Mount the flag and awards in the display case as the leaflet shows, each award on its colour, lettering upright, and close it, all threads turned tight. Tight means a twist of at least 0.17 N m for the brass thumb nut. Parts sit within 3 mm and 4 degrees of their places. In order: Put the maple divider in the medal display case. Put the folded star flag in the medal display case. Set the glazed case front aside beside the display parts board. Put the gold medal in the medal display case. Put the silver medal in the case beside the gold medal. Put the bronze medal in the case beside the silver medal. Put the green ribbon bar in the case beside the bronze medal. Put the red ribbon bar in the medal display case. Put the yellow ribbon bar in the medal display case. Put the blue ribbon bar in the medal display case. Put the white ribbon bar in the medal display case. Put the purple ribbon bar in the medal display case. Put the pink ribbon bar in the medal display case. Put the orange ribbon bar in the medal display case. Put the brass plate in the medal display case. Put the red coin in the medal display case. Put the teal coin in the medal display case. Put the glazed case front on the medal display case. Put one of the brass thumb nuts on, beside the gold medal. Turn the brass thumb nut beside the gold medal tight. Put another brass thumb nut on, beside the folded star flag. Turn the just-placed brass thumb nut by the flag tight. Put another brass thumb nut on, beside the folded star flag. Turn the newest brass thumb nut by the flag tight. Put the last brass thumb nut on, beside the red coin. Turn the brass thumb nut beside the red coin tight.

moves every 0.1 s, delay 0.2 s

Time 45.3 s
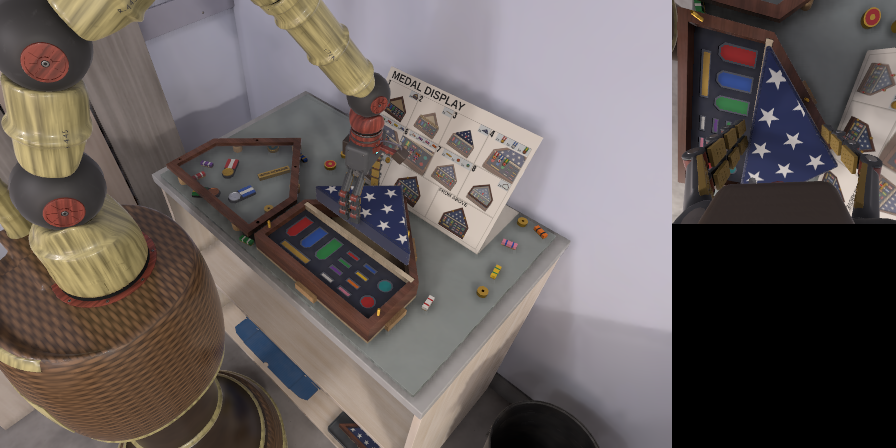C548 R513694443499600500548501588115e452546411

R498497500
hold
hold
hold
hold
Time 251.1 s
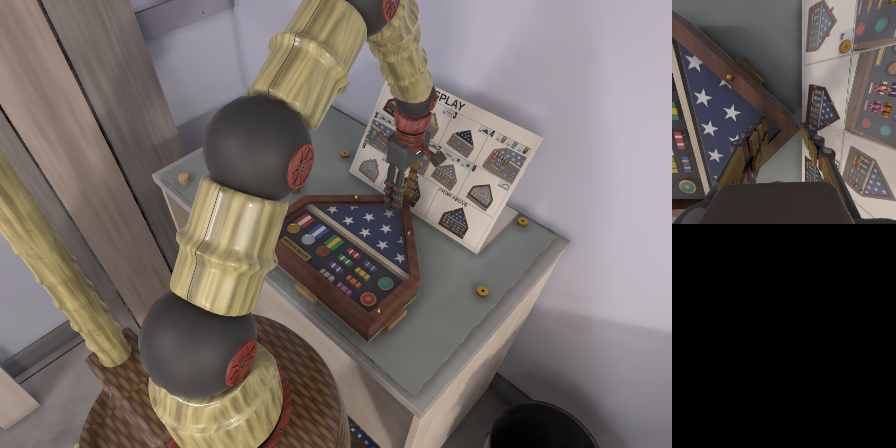C548 R537703456500600500570500571056e502558392

R500497499
R501490499501500499500
R499482503
R489480517501502499500
R477483533500503500472
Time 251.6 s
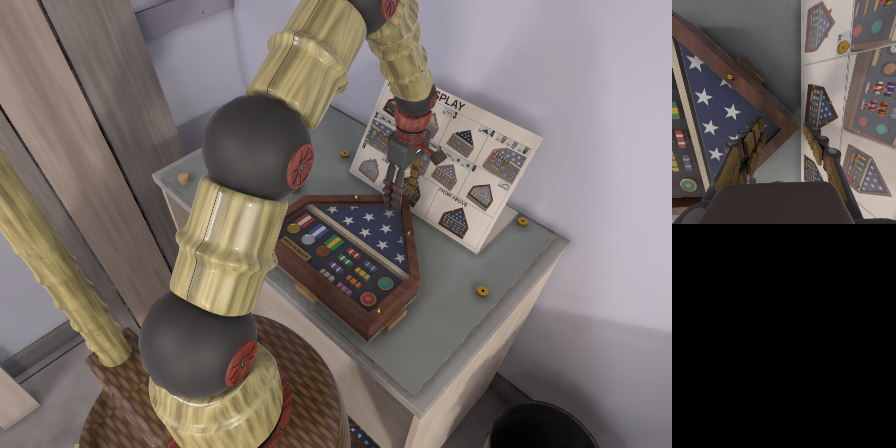C548 R538701456500600500570500571062e502557392

R464489547500504500500
R457492553500504500500
R452494554500504500500
R452495552501503501500
R453496553502503501500
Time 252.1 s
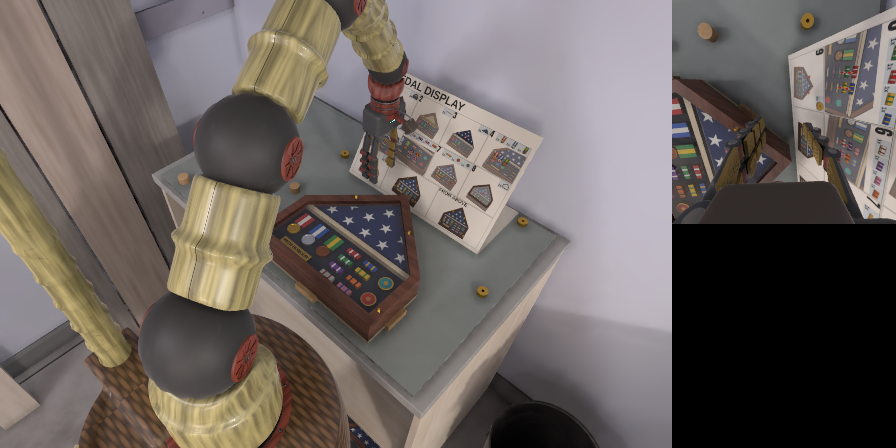C548 R525695474501600500574499568062e493559398

R457500554501504501500
R464507558501505501500
R475515558501505501500
R494526547501505501500
R509531532501504501500
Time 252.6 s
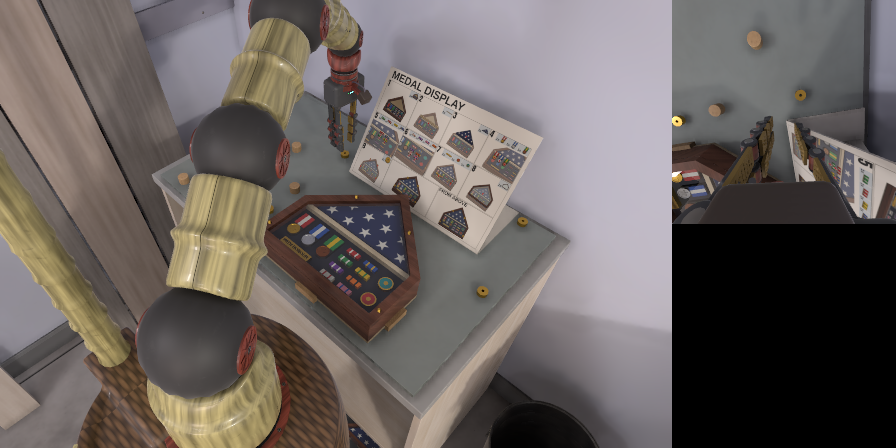C548 R502696506501600499579500562034e482575413

R514529514502503501500
R509520504
R503509498
hold
hold
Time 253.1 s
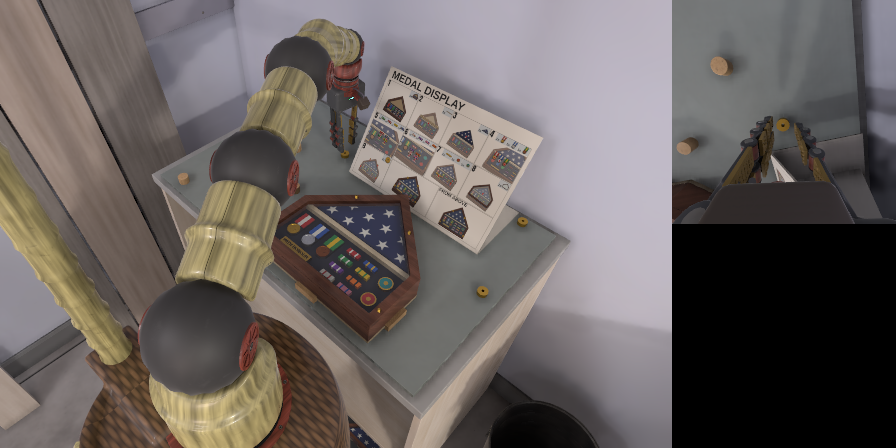C548 R504709518499600500582501557034e483601422

hold
hold
R501498498
hold
R500497497
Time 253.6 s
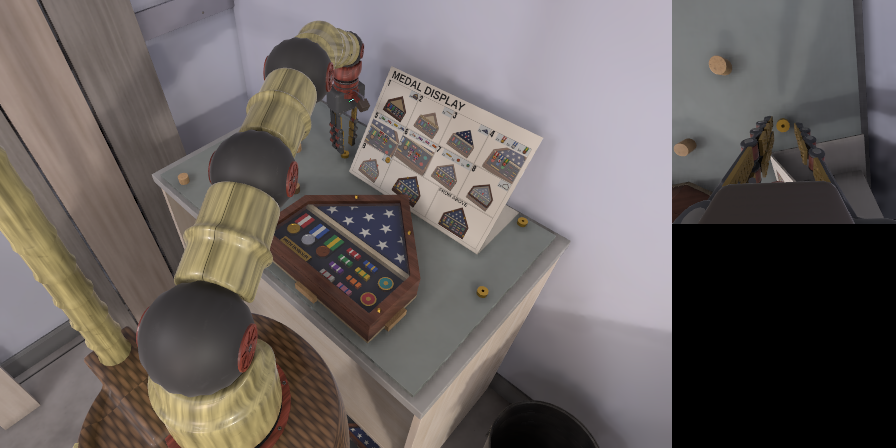C548 R504710518500600500582500557034e483602422

hold
R500497497
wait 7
R499504496
R499510495500500499500
R499515495
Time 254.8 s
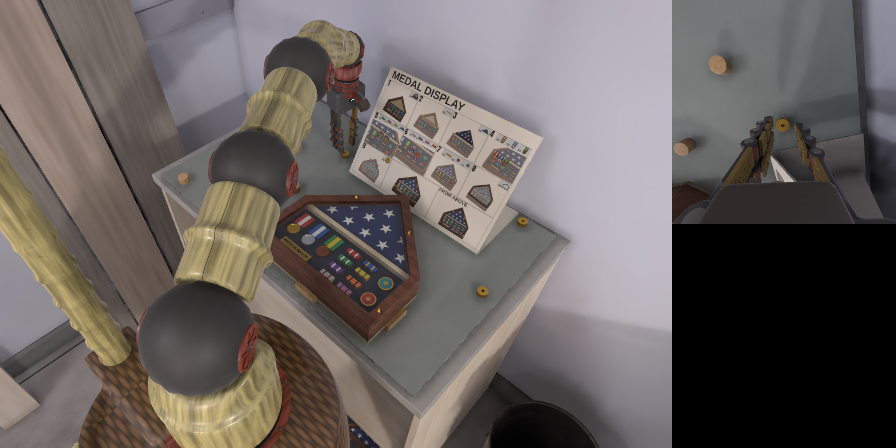C548 R504709518500600500582500557034e483601422

R499514497
R500511498
R500507498500500500485
R500501498
hold
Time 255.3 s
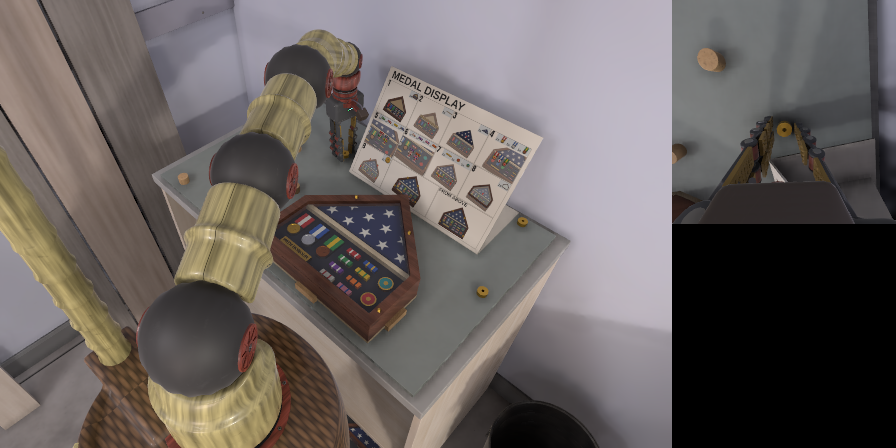C548 R504717517500600500582500557034e483605422

hold
hold
hold
hold
hold
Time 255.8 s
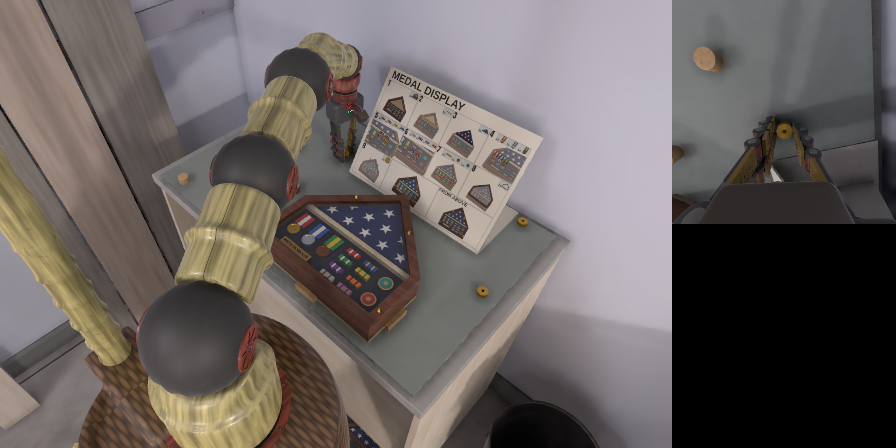C548 R504717517500600500582500558028e483606422

R500497497500500500495
R500490497
R498481494500497500500
R492471484501486500500
R485467470500473500500
R477468457500463500500
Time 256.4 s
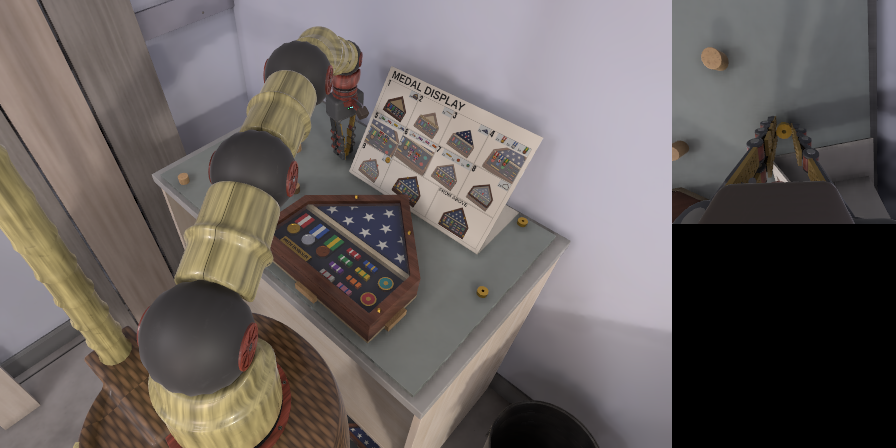C548 R503713517500600500580500560023e482603422

R473472448499458500500
R470479442498456500500
R468482439498456500500
R466485437498456500500
R466487435499455500500
